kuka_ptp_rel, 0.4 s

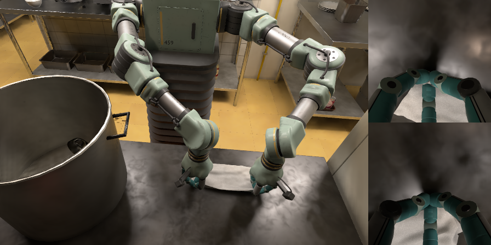R joints 90 -13 -122 50 -90 77 8, 553 102 22, 0 0 -100, -88 -48 0, 0, tips 0 -7 147, 6 4 147, -8 6 147. L joints 88 42 -110 81 -111 81 -17, 557 308 21, 0 0 -100, 85 -52 0, 1, tips 0 6 147, 8 -3 147, -8 -6 146. Torso joints 446. Camera 960 82 693, -72 -4 -70, -9 100 3

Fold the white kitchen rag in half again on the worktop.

R: PTP_REL {A1 1.62, A2 0.52, A3 0.45, A4 1.08, A5 0.39, A6 0.93, A7 -0.23}
R: GRIP(44.5)
R: SET_thumb({thumb_x 0.0, thumb_y -45.2, thumb_z 14.9})
R: SET_index({index_x 48.3, index_y 27.8, index_z 24.6})
R: SET_middle({middle_x -43.8, middle_y 25.4, middle_z 23.2})
L: PTP_REL {A1 1.19, A2 -0.04, A3 -0.01, A4 -0.19, A5 0.41, A6 1.16, A7 -0.87}
L: GRIP(44.7)
L: SET_thumb({thumb_x 0.0, thumb_y 45.0, thumb_z 15.6})
L: SET_index({index_x 44.4, index_y -25.6, index_z 24.1})
L: SET_middle({middle_x -42.4, middle_y -24.9, middle_z 22.9})
